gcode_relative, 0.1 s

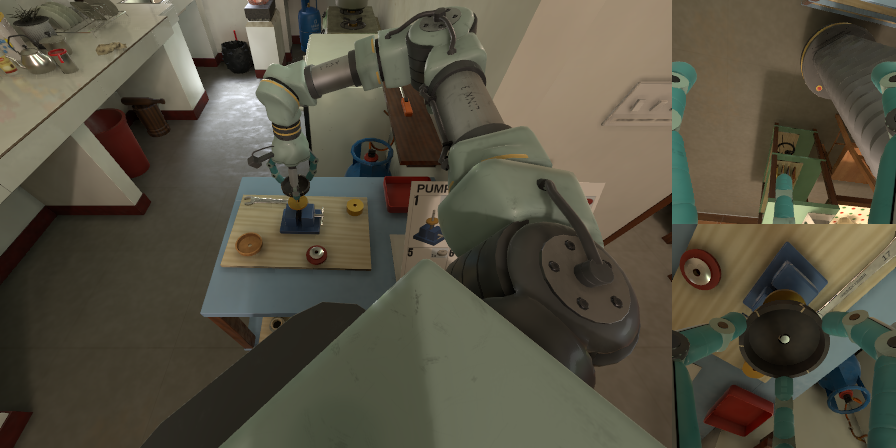R 528 -302 182, 1 0 -100, 84 -54 0, 68, tips 0 -42 146, 37 21 146, -36 21 146. L 421 231 428, 0 0 -100, 0 -100 0, 142, tips 0 82 147, 71 -41 147, -71 -41 147. Base. Head -41 53. Camera 83 -49 666, 45 -40 -80, -66 -75 0

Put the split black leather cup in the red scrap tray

T1 G91 G1 X-9.3 Y-18.1 Z5.2 A-0.4 B0.2 C-3.2 S53.8
T2 G91 G1 X0.0 Y0.4 Z-0.1
